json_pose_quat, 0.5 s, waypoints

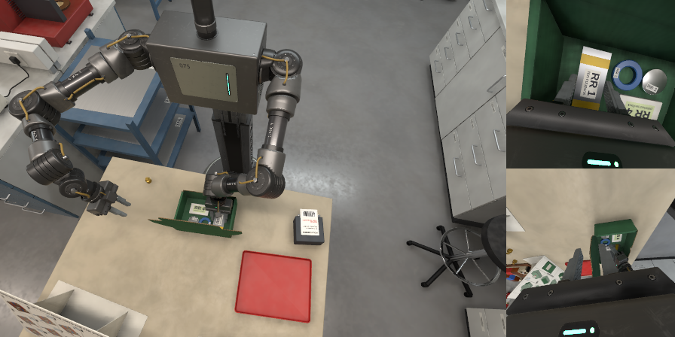R 555 -241 1118, 4 41 -91, -99 -9 -8, 30. L 465 69 880, 38 1 -93, 3 -100 0, 50. Base. Camera 755 279 2036, -44 -8 -89, -19 98 0
{"right": {"position": [0.555, -0.241, 1.118], "rotation": [0.169, -0.728, 0.653, 0.124], "gripper": 0.030}, "left": {"position": [0.465, 0.069, 0.880], "rotation": [0.004, -0.981, -0.016, -0.193], "gripper": 0.050}, "base": [0.000, 0.000, 0.000]}

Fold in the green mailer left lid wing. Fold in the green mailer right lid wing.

{"right": {"position": [0.556, -0.235, 1.118], "rotation": [0.179, -0.830, 0.519, 0.096]}, "left": {"position": [0.464, 0.068, 0.889], "rotation": [0.004, -0.981, -0.016, -0.192], "gripper": 0.065}}
